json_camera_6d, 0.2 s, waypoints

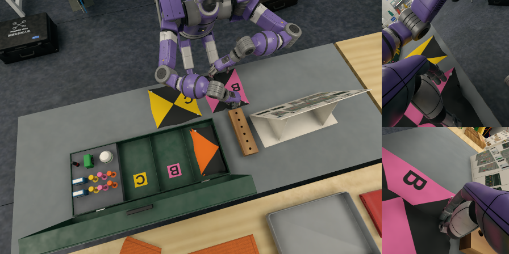R 215 -129 1136, 3 38 93, 98 -19 5, 0, tips 16 42 122, 21 56 124, 4 58 124, -13 54 122. L 159 -306 1176, -1 38 92, 97 -21 10, 78, tips 15 1 125, 21 -92 126, 4 -93 125, -12 -95 122. Base. Camera 1022, -2 -38 -93
{"right": {"position": [0.215, -0.129, 1.136], "rotation": [-0.197, -0.907, 0.373, 0.980, -0.193, 0.048], "gripper": 0.000, "thumb": [0.016, 0.042, 0.122], "index": [0.021, 0.056, 0.124], "middle": [0.004, 0.058, 0.124], "ring": [-0.013, 0.054, 0.122]}, "left": {"position": [0.159, -0.306, 1.176], "rotation": [-0.236, -0.898, 0.371, 0.972, -0.214, 0.099], "gripper": 0.078, "thumb": [0.015, 0.001, 0.125], "index": [0.021, -0.092, 0.126], "middle": [0.004, -0.093, 0.125], "ring": [-0.012, -0.095, 0.122]}, "base": [0.000, 0.000, 0.000]}

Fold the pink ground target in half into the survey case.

{"right": {"position": [0.215, -0.129, 1.136], "rotation": [-0.197, -0.907, 0.373, 0.980, -0.193, 0.048], "gripper": 0.000, "thumb": [0.016, 0.043, 0.122], "index": [0.021, 0.055, 0.124], "middle": [0.004, 0.059, 0.125], "ring": [-0.013, 0.055, 0.122]}, "left": {"position": [0.158, -0.305, 1.176], "rotation": [-0.236, -0.899, 0.370, 0.972, -0.211, 0.107], "gripper": 0.066, "thumb": [0.015, -0.006, 0.125], "index": [0.021, -0.087, 0.125], "middle": [0.004, -0.089, 0.125], "ring": [-0.012, -0.088, 0.122]}, "base": [0.000, 0.000, 0.000]}
